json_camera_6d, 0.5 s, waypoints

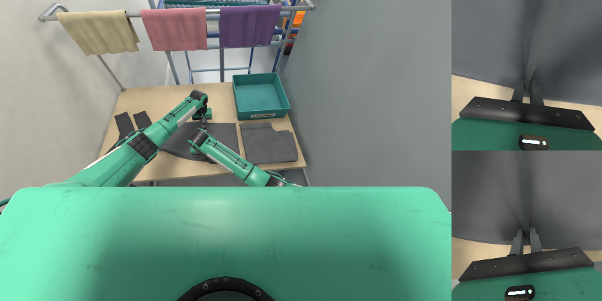R -116 24 832, -1 34 94, 100 -8 4, 14. L -134 -159 929, 0 47 88, -100 7 -4, 13. Base. Head 0 62. Camera 766, 0 -47 -88
{"right": {"position": [-0.116, 0.024, 0.832], "rotation": [-0.086, -0.936, 0.340, 0.996, -0.078, 0.037], "gripper": 0.014}, "left": {"position": [-0.134, -0.159, 0.929], "rotation": [0.082, 0.880, -0.469, -0.997, 0.073, -0.037], "gripper": 0.013}, "base": [0.000, 0.000, 0.000], "head": [-0.001, 1.082]}

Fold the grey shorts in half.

{"right": {"position": [-0.115, 0.024, 0.833], "rotation": [-0.086, -0.936, 0.341, 0.996, -0.078, 0.037], "gripper": 0.007}, "left": {"position": [-0.133, -0.158, 0.930], "rotation": [0.082, 0.882, -0.464, -0.997, 0.072, -0.040], "gripper": 0.004}, "base": [0.000, 0.000, 0.000], "head": [-0.002, 1.082]}
